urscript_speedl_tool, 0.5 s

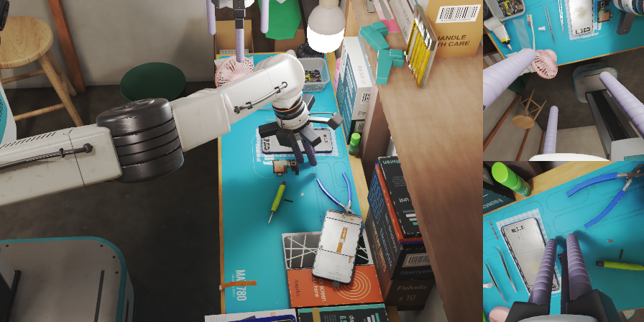R 137 947 851, 31 95 0, 49 -16 -86, 21. L -16 734 1008, 0 100 0, 4 0 -100, 116. Camera 980, -1 75 66, 100 1 0

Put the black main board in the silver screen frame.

speedl(in_tool([-0.008, -0.004, 0.030, 0.00, 0.00, 0.00]), a=5) # right
rq_move(209) # right
speedl(in_tool([0.000, 0.000, 0.000, 0.00, 0.00, 0.00]), a=5) # left
rq_move(0) # left
